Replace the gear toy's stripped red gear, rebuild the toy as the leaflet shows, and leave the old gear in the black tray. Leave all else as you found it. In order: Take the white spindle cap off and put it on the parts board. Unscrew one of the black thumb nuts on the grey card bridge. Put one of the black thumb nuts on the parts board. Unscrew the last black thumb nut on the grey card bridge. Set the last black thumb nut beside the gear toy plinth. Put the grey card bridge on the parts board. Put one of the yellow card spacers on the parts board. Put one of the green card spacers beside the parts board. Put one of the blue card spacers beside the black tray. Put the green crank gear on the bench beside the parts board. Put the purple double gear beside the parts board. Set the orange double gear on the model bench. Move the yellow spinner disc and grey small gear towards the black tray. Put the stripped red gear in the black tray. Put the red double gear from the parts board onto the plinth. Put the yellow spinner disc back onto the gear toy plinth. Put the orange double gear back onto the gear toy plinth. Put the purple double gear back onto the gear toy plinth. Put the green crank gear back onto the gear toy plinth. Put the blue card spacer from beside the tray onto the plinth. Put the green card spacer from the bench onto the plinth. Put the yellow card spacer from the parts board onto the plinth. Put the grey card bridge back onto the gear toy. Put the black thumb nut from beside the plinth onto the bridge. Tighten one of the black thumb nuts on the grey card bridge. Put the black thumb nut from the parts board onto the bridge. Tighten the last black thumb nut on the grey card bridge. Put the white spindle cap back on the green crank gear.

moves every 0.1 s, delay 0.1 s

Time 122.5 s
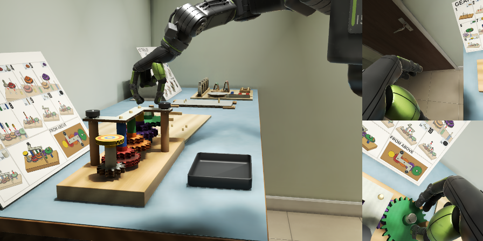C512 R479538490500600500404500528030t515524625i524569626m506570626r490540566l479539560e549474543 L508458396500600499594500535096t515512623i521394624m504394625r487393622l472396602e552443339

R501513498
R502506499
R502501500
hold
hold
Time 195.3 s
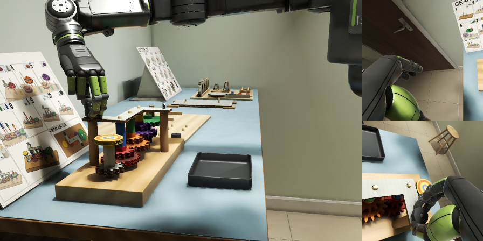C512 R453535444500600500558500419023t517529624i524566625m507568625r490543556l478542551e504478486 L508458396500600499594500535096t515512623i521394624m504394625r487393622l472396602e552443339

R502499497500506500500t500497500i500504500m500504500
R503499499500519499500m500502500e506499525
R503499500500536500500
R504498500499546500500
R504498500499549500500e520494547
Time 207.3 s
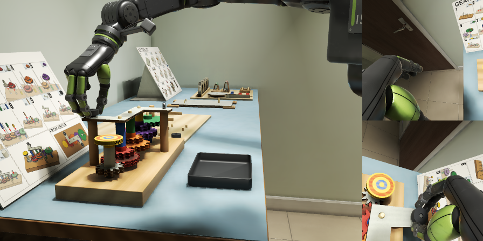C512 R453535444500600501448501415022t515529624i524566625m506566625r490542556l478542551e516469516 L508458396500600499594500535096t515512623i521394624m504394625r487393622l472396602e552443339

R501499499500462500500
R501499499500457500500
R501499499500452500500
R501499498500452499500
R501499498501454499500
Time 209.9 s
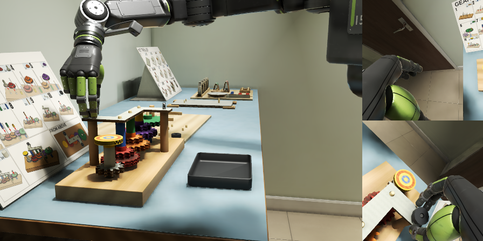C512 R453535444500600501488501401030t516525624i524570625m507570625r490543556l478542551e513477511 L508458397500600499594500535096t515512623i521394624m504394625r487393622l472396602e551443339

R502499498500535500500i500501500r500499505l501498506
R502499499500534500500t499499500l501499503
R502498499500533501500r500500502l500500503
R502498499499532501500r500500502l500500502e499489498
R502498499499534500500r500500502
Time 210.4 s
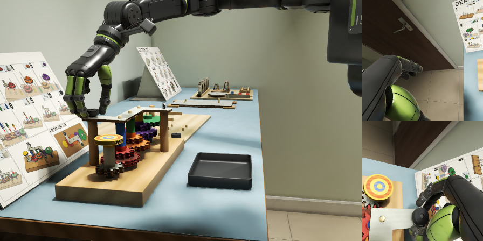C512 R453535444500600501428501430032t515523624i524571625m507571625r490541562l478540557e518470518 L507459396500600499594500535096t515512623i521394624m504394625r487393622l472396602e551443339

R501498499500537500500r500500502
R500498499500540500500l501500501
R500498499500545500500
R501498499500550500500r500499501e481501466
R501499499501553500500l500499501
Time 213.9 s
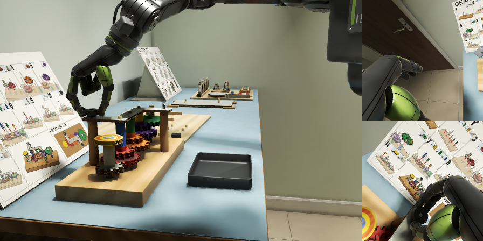C512 R453535444500600501400500491022t516530624i524567625m506566625r490541557l478541552e514466512 L507459396500600499594500535096t515512623i521394624m504394625r487393622l472396602e551443339

R502498500499463500500m500492497r500501499l500501499e507496510
R502499500499467500500
R501498499500470500500
R501498499500470500500
R501498499500468500500e496521497
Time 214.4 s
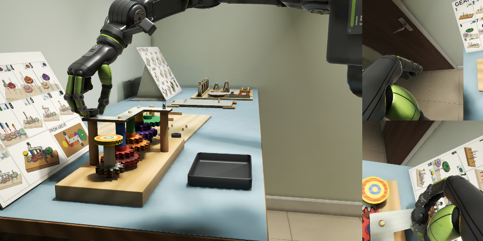C512 R453535444500600501428500431022t515530624i524566625m507566625r490542556l478542551e517465517 L507459396500600499594500535096t515512623i521394624m504394625r487393622l472396602e551444339

R501498499500466500500e494528492 Le499500501
R502498499500464500500e491529485
R501499499500460500500
R501498499500454500500t502515496r499501500
R501498499500452500500
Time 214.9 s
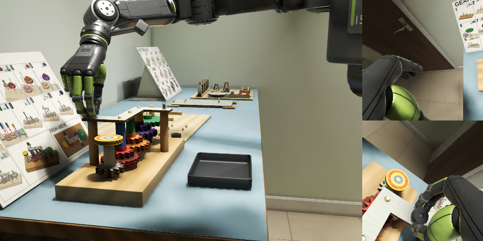C512 R453535444500600501495501400022t515529624i524566625m507566624r490542556l478542551e512478507 L507459396500600499594500535096t515512623i521394624m504394625r487393622l472396602e551444339

R501499499500453500500
R502498499500459500500
R502498499501476500500
R502498499501492501500m499494498
R502498499501498501500
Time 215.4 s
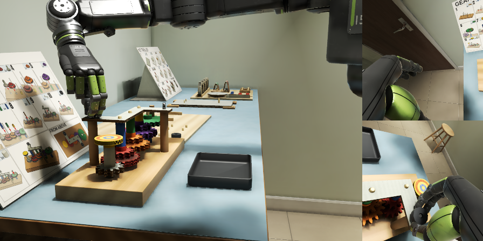C512 R453535444501600499556499417022t516528624i524565625m507565624r489543556l478542551e505479487 L507459396500600499594500535096t515512623i521394624m504394625r487393622l472396602e551443339

hold
R502498499
Rt499511497i499495499m500496499
R502498499501502500500t500503500i500499500m500499500
R502499500501504501500t500499500i500501500m500501500
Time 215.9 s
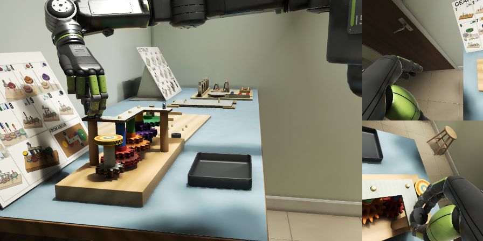C512 R453535444500600499558499419022t517528624i523565625m506565624r489543556l478542551e505479486 L507458396500600499594500535096t515512623i521394624m504394625r487393622l472396602e551443339

R502499500501505501500t500497500i500504500m500504500
R502499500501509500500
R502499500501524500500i500502500e509499531
R502498501500540501500t500499500
R503498502500548501500i500499500
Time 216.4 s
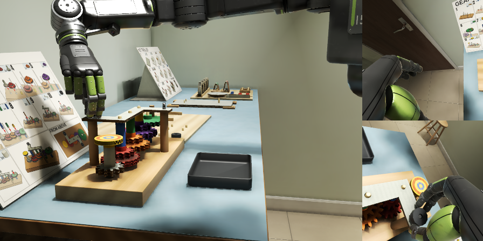C512 R453535443500600501540501408030t516524625i523569625m506569625r489543556l478542551e507479495 L507459396500600500594500535096t515512623i521394624m504394625r487393622l472396602e551443339

R503497501499550501500t500499500i501500500r500499502l500499501e520490544
R502498499499546501500t499499500i500501500m500501500r500499504l501498505
R502498499500539501500l501498504
R502499498500535500500l501499504
R501498498499534500500r500500502e504489507
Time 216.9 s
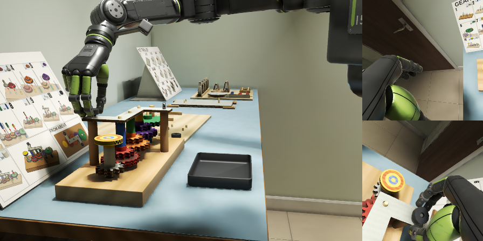C512 R453535444500600501458501409032t516523624i524570625m506570625r490542560l478540555e517474516 L508458396500600499594500535096t515512623i521394624m504394625r487393622l472396602e551444339

R502498499499534501500m500501500
R502498500500534501500r500500502l500500502e499490500
R502499499500535500500r500500502
R501499497500538500500r500500502l500500502
R500499498500541500500r500500502e488500482
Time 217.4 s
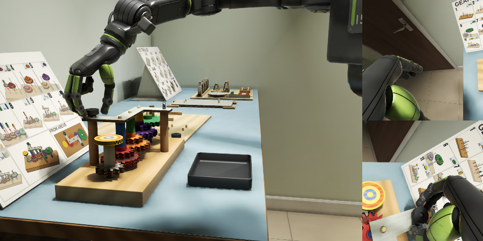C512 R453535444500600501412500453032t516523624i524570625m506571625r490542563l478540558e518469518 L508458396500600499594500535096t515512623i521394624m504394625r487393622l472396602e551443339

R500498498500546501500
R501498499500551501500r500499501
R501499499500553500500l501499501e480502459
R500499500501553500500r500499501
R501499500501554500500
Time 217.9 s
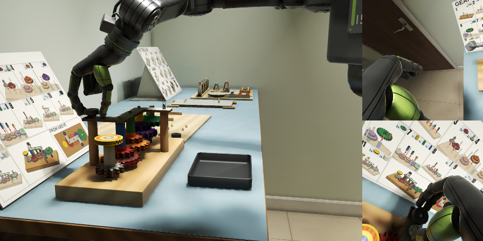C512 R452535444499600500412500548032t516523625i524570625m506571625r490541565l479539559e507471498 L507459396500600499594500535096t515512623i521394624m504394625r487393622l472396602e551443339

R502499499500554499500e487507451
R502499499500554499500
R503499499501553499500e493503450
R503500499500553499500e497497452
R501497499500550500500
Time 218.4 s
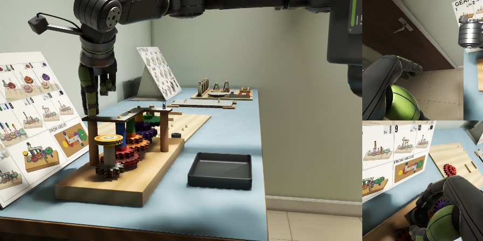C512 R453535445500600500495500600032t516523625i524570625m506571625r490540566l479539560e503473473 L507459396500600499594500535096t515512623i521394624m504394625r487393622l472396602e551443340

R502498500500533500500
hold
hold
hold
hold
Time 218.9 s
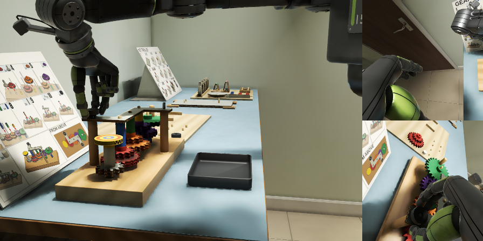C512 R453535445500600500534500594032t516523625i524570625m506571625r490540566l479539560e503474467 L508459396500600499594500535096t515512623i521394624m504394625r487393622l472396602e551443340

hold
R501498499500499500500t499505500i500496501m501496501
R501498499500497500500
R501498500500496500500t500505500i500495500m500495500
R502498500500493500500t500502499i500498499m500499499
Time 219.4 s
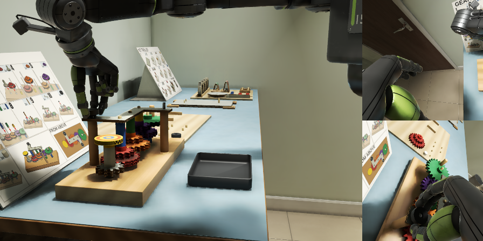C512 R453535444500600500531500595026t515527625i524568626m507568626r490540566l479539560e503474467 L507459396500600499594500535096t515512623i521394624m504394625r487393622l472396602e551443339

R502498500500475501500t501508497i500496498m500497498r500500499l500501498e498491517
R502498500500457501500t501515496i499493498m500494498r500500497l501500497
R502498500500449500500t501516496i499492498m500493498l501500497
R502498500500447500500i499492498r500500497l501500497e504487538
R502498500500447500500i499492498m500493498r500500497
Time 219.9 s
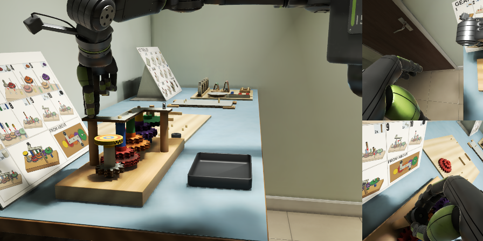C512 R453535445500600500465500594022t515529624i524566625m506566625r490540563l479539557e504468485 L508458396500600499594500535096t515512623i521394624m504394625r487393622l472396602e551443340

R502498500500447500500l500500498
R501498500500447500500t500516495r500501497l500500498e513493542
R501499501500448500500
R501498501500448500500r500501497l500501498
R501498500500449500500
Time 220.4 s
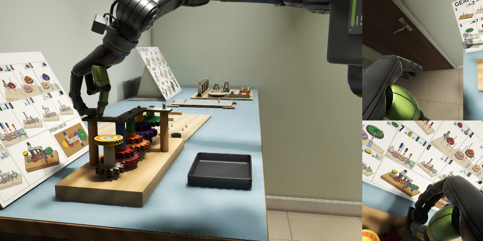C512 R452535444500600501405500530022t516529624i524565625m507566625r490541559l479539554e510465504 L508458396500600499594500535096t515512623i521394624m504394625r487393622l472396602e551444340

R501498500499454500500e515499526
R501499500499460500500r500501499l500501499e511494517
R501499500500464500500
R501499500500467499500
R501499500499469499500m499493497r500501499l500501499
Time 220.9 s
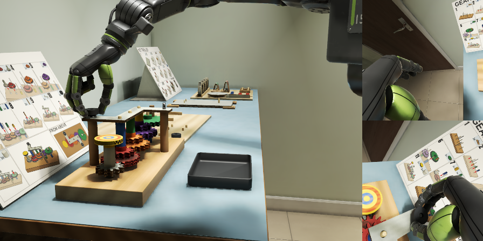C512 R453534444499600501414500449022t515529624i524566625m507566625r490542557l478541552e517464516 L507459396500600499594500535096t515512623i521394624m504394625r487393622l472396602e551443339

R500499500499470500500
R500499500500468500500e496519496
R500499499500465500500e494527491 Le500501500
R501498499500463500500e492531485
R501498499500459500500
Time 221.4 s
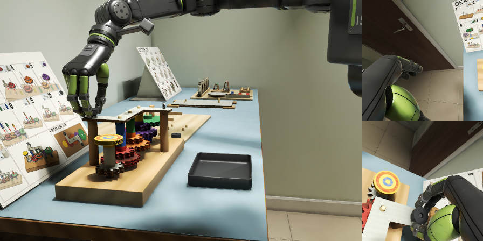C512 R453534444500600500459500409022t515529624i524566625m506566625r490543556l478542551e516472516 L508459396500600499594500535096t515512623i521394624m504394625r487393622l472396602e551444339

R500499499500454500500
R501498499500452500500
R501498499501453500500
R501498499501460500500
R501498499501477500500t498515496i498491498
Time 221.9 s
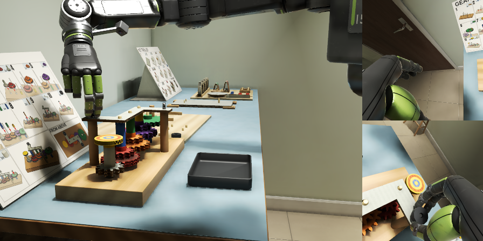C512 R453534444499600500547500412022t516529624i524566625m506566625r490543556l478542551e505479490 L508459396500600499594500535096t515512623i521394624m504394625r487393622l472396602e551443339

R502498499
R502498499501499500500
hold
hold
R501499499501502500500t499510497i499494498m500496498
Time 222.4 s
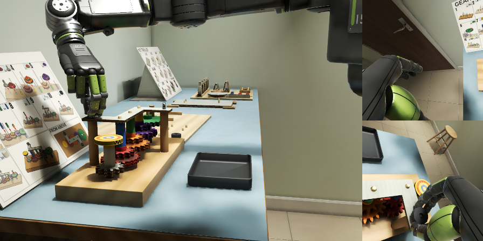C512 R453534444500600499558500418022t515529624i523566626m506566625r490543556l478542551e505479486 L508458396500600499594500535096t515512623i521394624m504394625r487393622l472396602e551443339

R502499499501504500500t500502500i500499500m500499500
R502499500500504500500t500498500i500502500m500502500
R501499500500507500500t500497500i500504500m500504500
R502499500501523500500t500496500i500504500m500504500e507498530
R503499500501540501500m500502500
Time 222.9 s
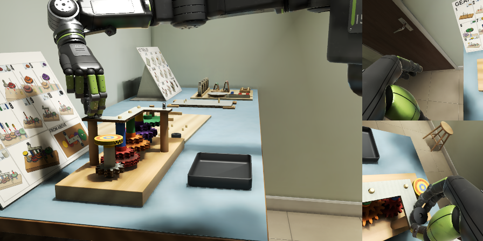C512 R453534444500600499552499414027t515526624i524568626m506568625r490543556l478542551e505479489 L507459396500600499594500535096t515512623i521394624m504394625r487393622l472396602e551443339

R504498501500548501500i500502500r500499502l500499501
R503498500499550500500t500499500i500501500r500497503l501497503e522492545
R503498499499546500500m500501500r500498506l500499504
R502498498500540500500r500499504l501499503
R501499498500536500500r500500503l501499505e508488513
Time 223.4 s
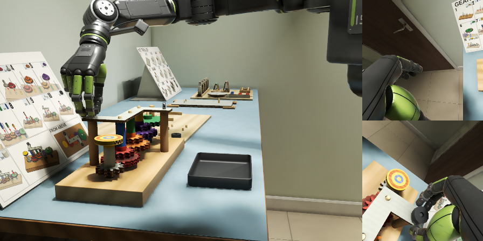C512 R453534444500600501465501406032t515523624i524571626m506571625r490540561l478540554e517474516 L508458396500600499594500535096t515512623i521394624m504394625r487393622l472396602e551443339

R501498499500534501500r500500502
R502498499500533501500r500500502l500500504
R503499500499533500500r500500502l500500502e499490499 Le500501501
R502498500499535500500r500500502
R501498499500538501500r500500502
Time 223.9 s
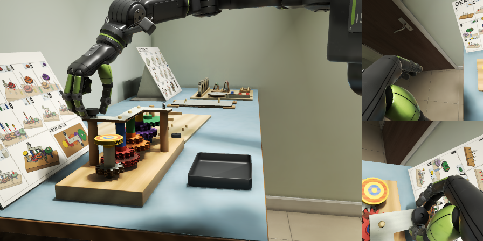C512 R453535444500600500416500446033t515523624i524571626m506571625r490540564l479539560e518469518 L508459396500600499594500535096t515512623i521394624m504394625r487393622l472396602e551443339

R500499498500541501500
R500499498500546500500e484500473
R501499499500550500500
R501498499501553500500
R501498499501554500500e480503453
